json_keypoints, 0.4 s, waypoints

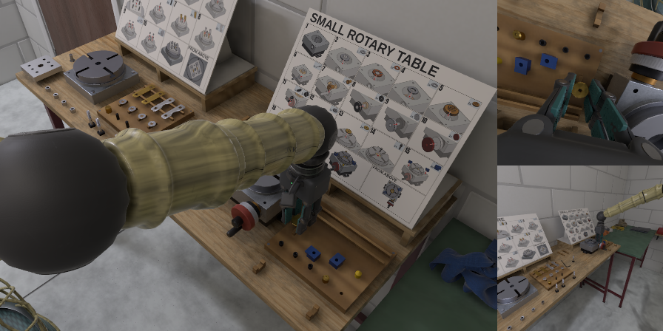R 683 -653 919, 0 0 -100, 8 100 0, 27. Base. Camera 181 -946 1650, 53 45 -71, 65 -76 0
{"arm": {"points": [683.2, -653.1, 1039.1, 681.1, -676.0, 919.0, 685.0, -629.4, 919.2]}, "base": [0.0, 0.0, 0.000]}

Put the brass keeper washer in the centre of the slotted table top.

{"arm": {"points": [684.3, -649.4, 1095.9, 683.3, -659.1, 975.8, 685.0, -639.0, 975.9]}}
